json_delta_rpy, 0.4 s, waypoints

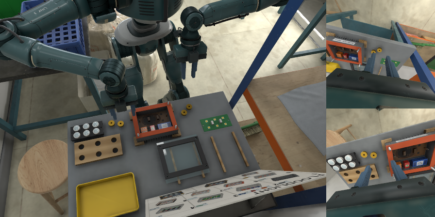R 392 -279 95, 9 -2 -100, 21 98 0, 57. L 361 2 137, 29 -8 -96, 22 97 -1, 28. Base. Camera 759 -321 738, -44 24 -86, 44 90 3

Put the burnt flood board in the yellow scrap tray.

{"right": {"position": {"x": 26.8, "y": 101.1, "z": -12.3}, "rotation": {"roll": -0.3, "pitch": -2.7, "yaw": 0.3}}, "left": {"position": {"x": -0.1, "y": 0.0, "z": 0.0}}, "base": {"forward": -0.2, "left": -0.1, "turn_left": 0.0}}
